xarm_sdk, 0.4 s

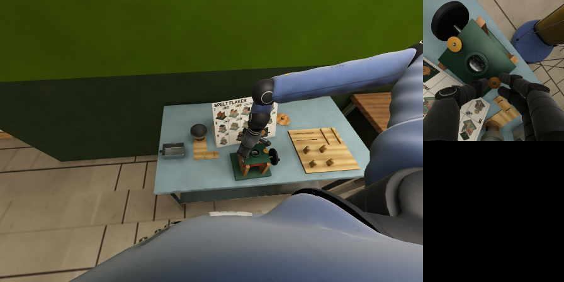R 478 -281 181, -1 0 -100, -61 79 0, 18, tips 0 -21 176, 15 19 178, -15 20 178. Base. Camera 125 -22 896, 53 -11 -84, -20 -98 0
arm.set_servo_cartesian([477.8, -280.5, 180.8, 179.8, -0.3, -142.1])
arm.set_gripper_position(99)
arm.move_thumb(0.0, -20.6, 176.0)
arm.move_index(15.2, 19.3, 177.7)
arm.move_middle(-15.2, 19.9, 178.1)
base.move(0.0, 0.0, 0.0)

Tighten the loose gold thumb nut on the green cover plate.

arm.set_servo_cartesian([479.2, -278.9, 181.2, 179.6, -0.2, -98.1])
arm.set_gripper_position(97)
arm.move_thumb(0.0, -20.5, 176.0)
arm.move_index(15.2, 19.4, 177.7)
arm.move_middle(-15.2, 19.8, 178.1)
base.move(0.1, 0.0, 0.0)
